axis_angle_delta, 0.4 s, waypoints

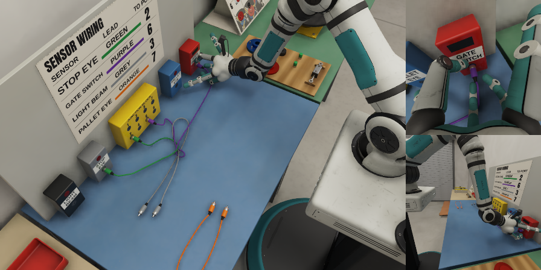R 701 -200 50, 89 -7 -44, -44 -29 -85, 42, tips 0 -29 147, 113 -37 129, 16 22 147, -18 24 146, -113 -37 129. Base. Camera 207 618 958, 30 -49 -82, -86 -51 -1

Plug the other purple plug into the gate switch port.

position: -0.2 0.1 0.1; gripper: 4.5; thumb: 0.0 0.0 0.0; index: 0.0 0.0 0.1; middle: 0.0 0.1 0.0; ring: -0.1 0.3 0.0; little: 0.0 0.0 0.0
base: 0.0 0.0 0.0
